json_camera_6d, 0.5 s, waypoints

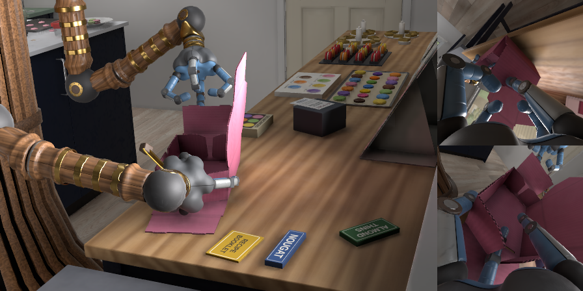R -57 82 1464, 16 -1 99, 99 1 -16, 169, tips 0 -96 180, 32 6 190, 1 92 181, -20 1 187. L -49 -104 1685, 11 91 -41, 14 39 91, 15, tips 0 0 178, 35 0 132, 0 -35 132, -34 0 132. Base. Camera 1411, -5 -94 -34
{"right": {"position": [-0.057, 0.082, 1.464], "rotation": [0.003, -1.000, -0.015, 0.987, 0.006, -0.159], "gripper": 0.169, "thumb": [0.000, -0.096, 0.180], "index": [0.032, 0.006, 0.190], "middle": [0.001, 0.092, 0.181], "ring": [-0.020, 0.001, 0.187]}, "left": {"position": [-0.049, -0.104, 1.685], "rotation": [-0.985, 0.152, 0.084, 0.138, 0.393, 0.909], "gripper": 0.015, "thumb": [0.000, 0.000, 0.178], "index": [0.035, 0.000, 0.132], "middle": [0.000, -0.035, 0.132], "ring": [-0.034, 0.000, 0.132]}, "base": [0.000, 0.000, 0.000]}

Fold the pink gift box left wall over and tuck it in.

{"right": {"position": [-0.059, 0.087, 1.468], "rotation": [0.004, -0.999, -0.050, 0.988, 0.011, -0.153], "gripper": 0.154, "thumb": [0.000, -0.095, 0.180], "index": [0.032, 0.006, 0.190], "middle": [0.000, 0.085, 0.183], "ring": [-0.034, 0.002, 0.191]}, "left": {"position": [-0.038, -0.093, 1.732], "rotation": [-0.975, 0.158, 0.155, 0.210, 0.433, 0.877], "gripper": 0.015, "thumb": [0.000, 0.000, 0.179], "index": [0.034, 0.000, 0.132], "middle": [0.000, -0.035, 0.132], "ring": [-0.034, 0.000, 0.132]}, "base": [0.000, 0.000, 0.000]}
